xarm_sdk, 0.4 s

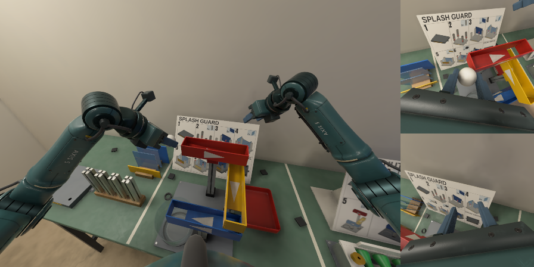R 575 -224 342, 62 16 -77, 24 -97 0, 48. L 463 89 329, 47 -47 -75, -71 -71 0, 38. Base. Camera 117 -2 605, 81 -2 -58, -3 -100 0
right.set_servo_cartesian([574.9, -223.8, 342.3, 179.9, -39.9, 14.2])
right.set_gripper_position(370)
left.set_servo_cartesian([462.5, 88.5, 329.1, 179.8, -41.5, -44.8])
left.set_gripper_position(296)
base.move(0.0, 0.0, 0.0)

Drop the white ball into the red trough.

right.set_servo_cartesian([574.7, -224.0, 342.2, 179.9, -39.9, 14.2])
left.set_servo_cartesian([476.9, 26.5, 347.4, 179.6, -45.1, -44.7])
left.set_gripper_position(219)
base.move(-0.1, -0.2, 0.0)
